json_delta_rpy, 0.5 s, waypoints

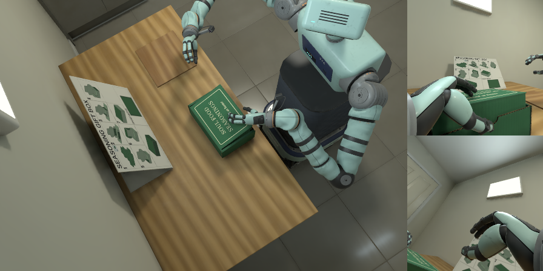R 554 -226 1063, 33 88 -34, 46 16 87, 29, tips 13 18 105, 18 60 105, 3 60 105. L 505 20 985, 26 -80 -54, -93 -5 -37, 63, tips 12 -2 105, 18 -77 105, 3 -78 105. Base. Camera 786 450 2190, -9 -33 -94, -86 50 -9

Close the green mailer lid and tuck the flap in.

{"right": {"position": {"x": 2.0, "y": -13.7, "z": 13.8}, "rotation": {"roll": 0.2, "pitch": -0.1, "yaw": -0.1}, "thumb": {"thumb_x": -0.1, "thumb_y": 0.4, "thumb_z": 0.1}, "index": {"index_x": 0.2, "index_y": 0.6, "index_z": 0.1}, "middle": {"middle_x": 0.9, "middle_y": 0.4, "middle_z": 0.2}}, "left": {"position": {"x": -5.1, "y": -0.8, "z": -24.8}, "rotation": {"roll": -0.1, "pitch": 3.6, "yaw": 0.1}, "grip": 0.77, "thumb": {"thumb_x": 0.1, "thumb_y": 0.2, "thumb_z": 0.0}, "index": {"index_x": 0.0, "index_y": -0.2, "index_z": 0.0}, "middle": {"middle_x": 0.2, "middle_y": 3.7, "middle_z": 0.1}}, "base": {"forward": 0.0, "left": -0.1, "turn_left": 0.0}}
